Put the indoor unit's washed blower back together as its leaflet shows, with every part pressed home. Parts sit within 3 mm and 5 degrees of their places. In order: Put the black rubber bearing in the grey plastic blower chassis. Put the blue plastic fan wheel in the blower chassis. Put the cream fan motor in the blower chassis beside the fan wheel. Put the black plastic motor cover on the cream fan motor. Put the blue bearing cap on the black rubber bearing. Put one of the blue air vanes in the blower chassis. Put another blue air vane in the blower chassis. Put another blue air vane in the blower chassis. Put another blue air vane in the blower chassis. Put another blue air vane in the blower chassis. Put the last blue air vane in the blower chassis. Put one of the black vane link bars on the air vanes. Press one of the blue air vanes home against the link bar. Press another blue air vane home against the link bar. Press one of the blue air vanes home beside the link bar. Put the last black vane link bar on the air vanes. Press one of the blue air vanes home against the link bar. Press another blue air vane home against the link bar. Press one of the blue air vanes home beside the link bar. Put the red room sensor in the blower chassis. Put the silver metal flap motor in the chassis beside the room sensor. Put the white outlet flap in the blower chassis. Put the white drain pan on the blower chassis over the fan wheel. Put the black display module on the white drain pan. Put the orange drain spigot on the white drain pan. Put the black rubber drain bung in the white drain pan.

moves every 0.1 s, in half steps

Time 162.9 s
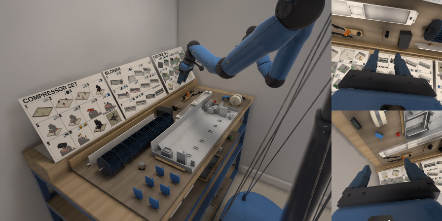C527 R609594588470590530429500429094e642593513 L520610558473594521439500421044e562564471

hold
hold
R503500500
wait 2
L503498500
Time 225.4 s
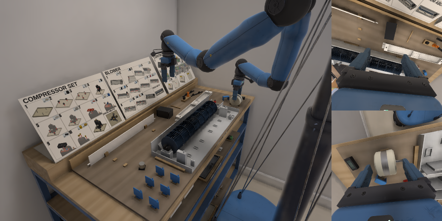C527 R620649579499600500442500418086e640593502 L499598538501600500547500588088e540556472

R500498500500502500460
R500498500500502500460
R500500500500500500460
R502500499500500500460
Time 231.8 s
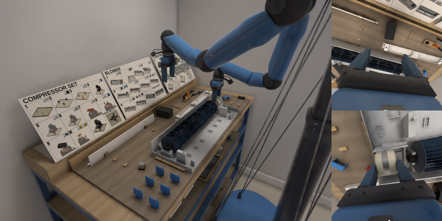C527 R579644563500600500442500419054e634593506 L499598538501600500547500588088e540556472

hold
hold
hold
hold
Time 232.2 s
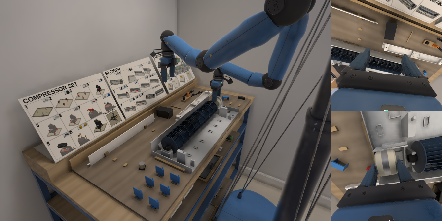C527 R579644563500600500442500419054e634593506 L499598538501600499547500588088e540556472

hold
R499496498
R498498497
hold
R497500495
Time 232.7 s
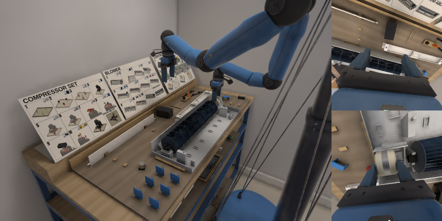C527 R579644563500600500442500419054e634593506 L499598538501600499547500588088e540556472

R495500493
R495500493
R495498493
R494498492
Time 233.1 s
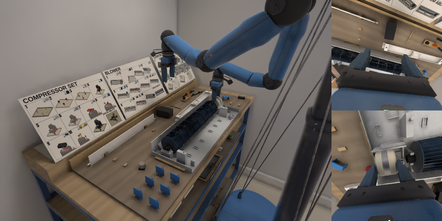C527 R578644562500600500442500419054e634593505 L499598538501600500547500588088e540556472

R495498493
R498498494
R497498495
R497498495
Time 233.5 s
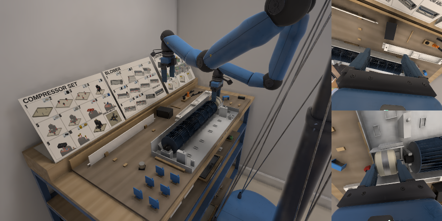C527 R578644561500600500442500419054e634593505 L499598538501600499547500588088e540556472

hold
hold
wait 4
R503498498
R502500496
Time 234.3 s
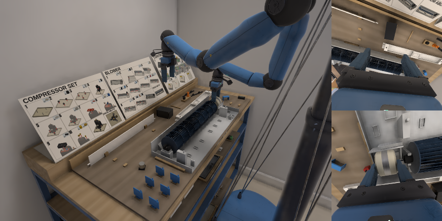C527 R577644560500600500442500419054e635593505 L499598538501600499547500588088e540556472

hold
R498500494
R497500492
R497500492
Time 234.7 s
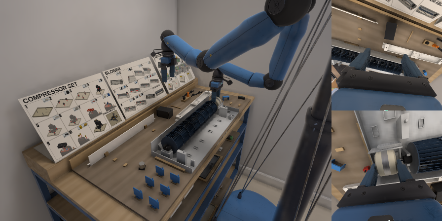C527 R577644560500600500442500419054e635593505 L499598538501600500547500588088e540556472

R498500494
R498500494
R500496500
R501498502
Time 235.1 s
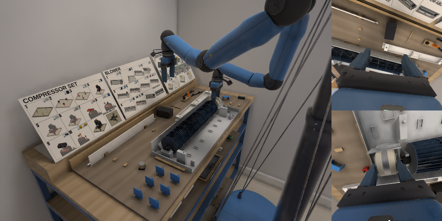C527 R577644559500600500442500419054e635593504 L499598538501600499547500588088e540556472

hold
hold
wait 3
R500500500
R498498497
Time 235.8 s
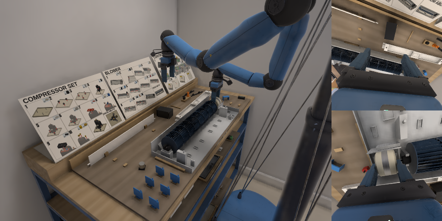C527 R577644559500600500442500419054e635593505 L499598538501600500547500588088e540556472

R497498495
R495500493
R495498493
R495498493
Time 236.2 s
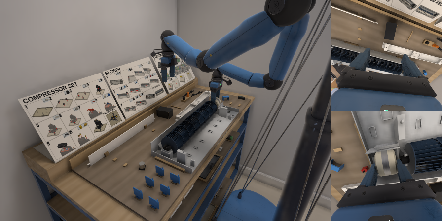C527 R576644558500600500442500419054e635593504 L499598538501600499547500588088e540556472

R494500495
R494500495
R497500495
R497500495
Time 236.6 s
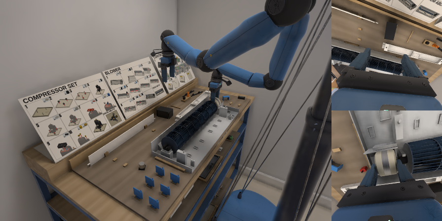C527 R575644557500600500442500419054e634593504 L499598538501600500547500588088e540556472

R497498492
R497498492
R497498495
R497498495
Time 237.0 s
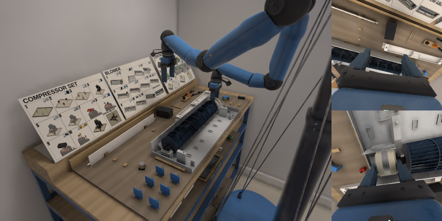C527 R575644556500600500442500419054e635593504 L499598538501600499547500588088e540556472

R497498492
R496498491
hold
hold
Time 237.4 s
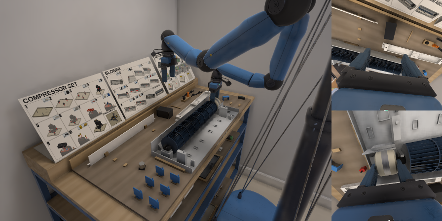C527 R575644556501600501442502419054e635593504 L499598539500600499547500588088e540556472

hold
hold
R495500489
R494500487495500503500
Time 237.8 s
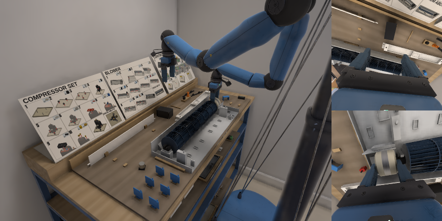C527 R575644556501600502442502419054e635593504 L499598539500600499547500588088e540556472

R492500486493500505500
R492500486492500506500
R491500484
R491500484492500506500
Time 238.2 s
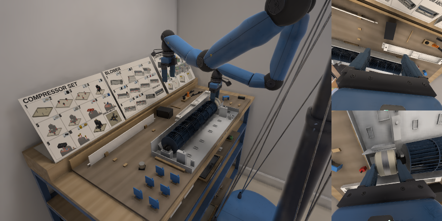C527 R575644556500600502442501419054e635593504 L499598539500600499547500588088e540556472

R490498483
R490498485491500504500
R488498484
hold
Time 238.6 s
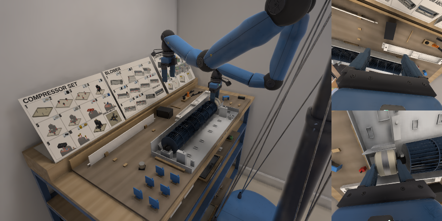C527 R574644556501600501442501419054e635593504 L499598539500600499547500588088e540556472

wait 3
R490500485
R491500487493500505500
R492500489
R493500490495500503500
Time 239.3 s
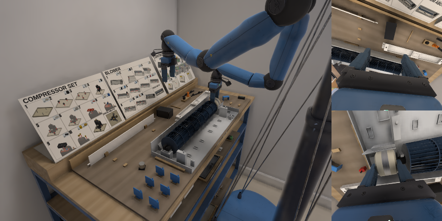C527 R574644556501600501442501419054e634593504 L499598539500600499547500588088e540556472

R494500492497500502500
R495500493
R497500495
hold
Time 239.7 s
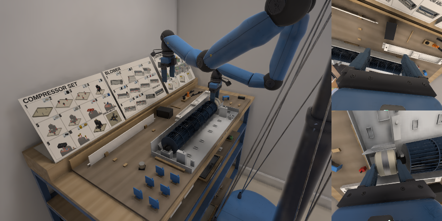C527 R574644556501600501442501419054e634593504 L499598538501600499547500588088e540556472

hold
hold
R495500493498500501500
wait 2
R498500497
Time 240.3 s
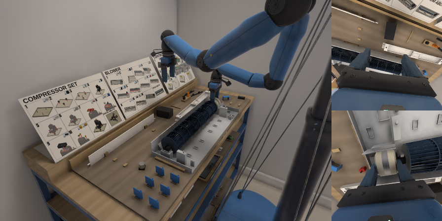C527 R574644556501600501442501419054e634593504 L499598539500600499547500588088e540556472

R500500500
R501500502
R502500503
R503498505
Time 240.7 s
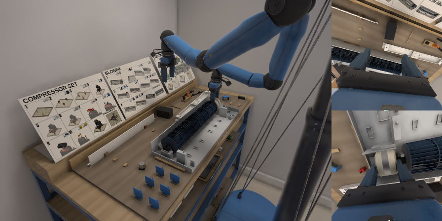C527 R575644556500600499442499419054e634593504 L499598538501600500547500588088e540556472

R505498507
R506498505
R504498502
hold
hold
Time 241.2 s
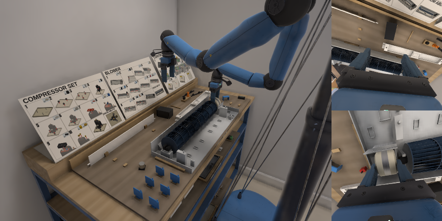C527 R575644557500600499442499419054e635593504 L499598538501600500547500588088e540556472

hold
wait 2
R499498498
R498500497
R497500495
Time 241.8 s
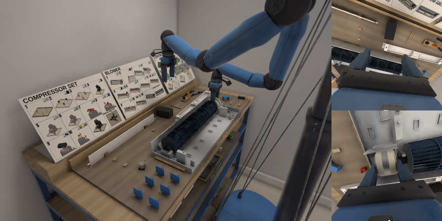C527 R575644557500600500441500419054e634593504 L499598538501600500547500588088e540556472

R495500493
R494500492
R494500492
hold
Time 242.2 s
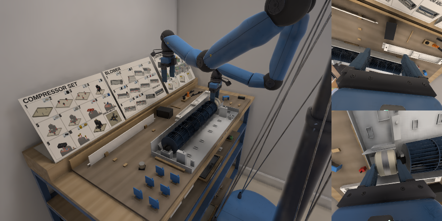C527 R574644556501600501442501419054e634593504 L499598539501600499547500588088e540556472

hold
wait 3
R499494498500500500500
hold
hold
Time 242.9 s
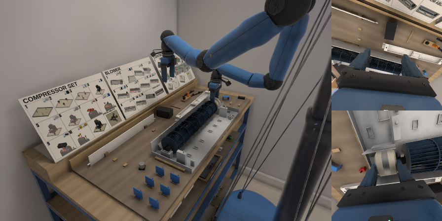C527 R574644556501600501442501419054e634593504 L499598539501600499547500588088e540556472

hold
R500494497500500500500
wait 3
R500494497500500500500
hold
hold
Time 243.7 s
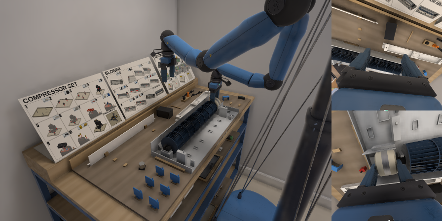C527 R574644556502600501442502419054e635593504 L499598539501600499547500588088e540556472

hold
R500498500500500500514
R500498500500500500513
hold
hold
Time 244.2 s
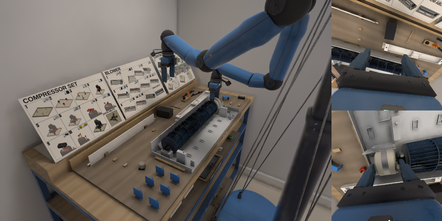C527 R574643556501600501442502419067e634593504 L499598538501600500547500588088e540556472

hold
hold
hold
R500494497498500501500 L500500503
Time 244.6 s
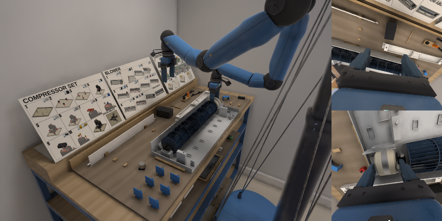C527 R574643556501600501442502419067e634593504 L499598538501600499547500588088e540556472

R499486496498500504500 L498500504
R499474498498500504500 L496498505
R500464500497500502500 L496500508
R501460504 L496502508
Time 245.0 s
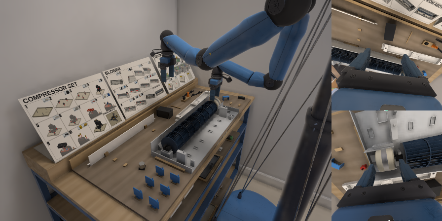C527 R574637556499600499442499419067e634593504 L498599540501600499547500588088e540554473

R505460511500502503504 L495502506500498500500
R518456529503512505500 L495500506
R532450548509524506500 L495500506
R541450557513530508500 L495500506
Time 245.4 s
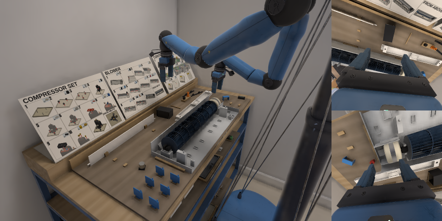C527 R578628562496600503434499425068e634593506 L497599541501600499547500589088e539552475

R543452560513532508500 L493500507
R543454560512532506500 L494498509
R541454561512530506500 L494500509
R540456563512530506500 L495502506500498500500
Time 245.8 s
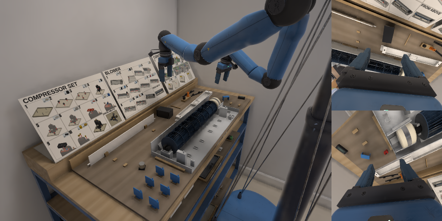C527 R589617577491598515417501445071e634592508 L495599543501600499546500589088e538549476

R542456563513530505500 L495500506
R544456562513530505505 L493498507
R546456561513530508500 L495500506
R546456561513532508500 L495500506
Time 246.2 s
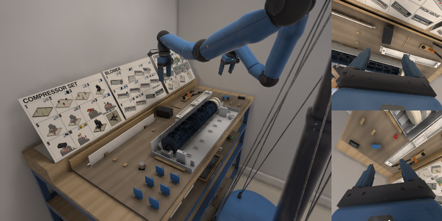C527 R598607591490596526406500466071e634592513 L494600545501600499546500589088e537546478

R543456558512530506503 L495500506501498502500
R535462546511524505500 L496500505
R526470533508518504500 L498500504
R513482518504510502500 L498500501
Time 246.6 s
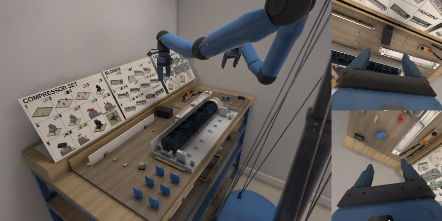C527 R605599600492594534402498482074e633590519 L493600546500600500545500589088e536544479

hold
hold
hold
hold
hold
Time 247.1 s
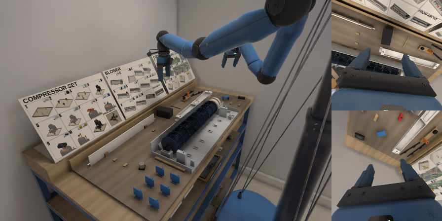C527 R605599600492594534402498483074e633590520 L493600546500600500545500589088e536544479

R502502499 L500502500
R502510499e500510500 L500510500e498510501
R500522500e498524501 L500520500e498522501
R500532500e498534501 L500532500e500534500
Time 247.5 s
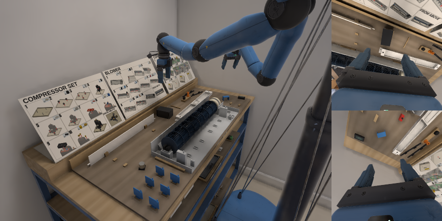C527 R605603600492594534402498483074e633593519 L493603546500600500545500589088e536546479

R500540500e500540500 L500540500e500538500
R500550500e501542494 L500550500e500542500
R500552500e501542494 L500552500e500542500
R500544500e500542497 L500544500e500540500
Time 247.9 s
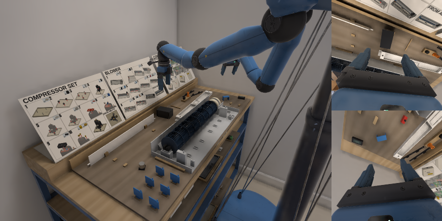C527 R605614600492594534402498483074e634602519 L493614546500600500545500589088e536555479

R500538500e500540500 L500538500e500540500
R500534500e498538501 L500534500e500540500
R500536500e500540500 L500538500e499540498
R500540500e500540500 L500540500e500542500
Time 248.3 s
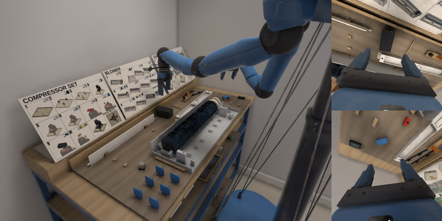C527 R605622601492594534402498483074e634611519 L493623546500600500545500589088e536564479

R502542499e500542500 L500542500e500542500
R502540499e500542500 L500542500e500542500
R500540500e500540500 L502540499e500542500
R500538500e500540500 L502538499e499540498
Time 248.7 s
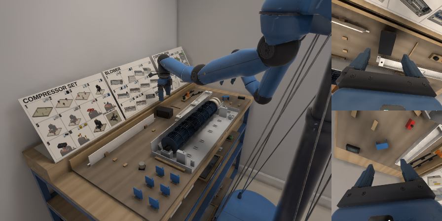C527 R605631601492594534402498483074e634620519 L493631546500600500545500589088e536574479

R499536498e500540500 L500536500e500540500
R499538498e498540501 L500538500e500540500
R500540500e500540500 L500540500e499540498
R500538500e500540500 L500538500e499540498
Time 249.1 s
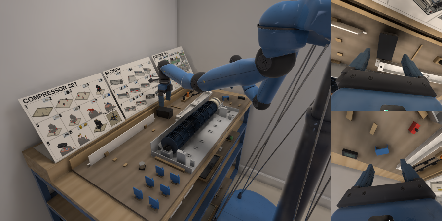C527 R605641600492594534402498483074e634629519 L493641546500600500545500589088e536582479

R502538499e498540501 L500536500e499540498
R502532499e498540504 L500532500e500542500
R500520500e497532507 L502522499e500534500
R500510500
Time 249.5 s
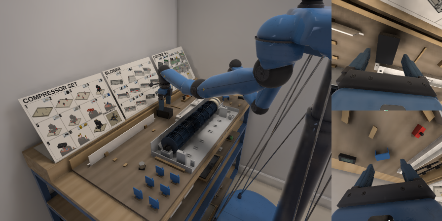C527 R605646600492594534402498483074e633637520 L493647546500600500545500589088e536591479

L500502500
hold
hold
R500500500
hold
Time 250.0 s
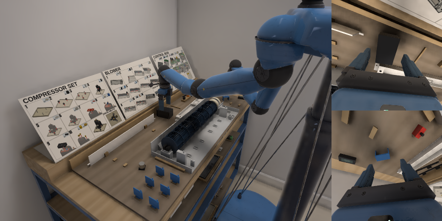C527 R605647600492594534402498483074e633638519 L493647546500600500545500589088e536591479

L502506499
L502514499
L499522498
L497528500
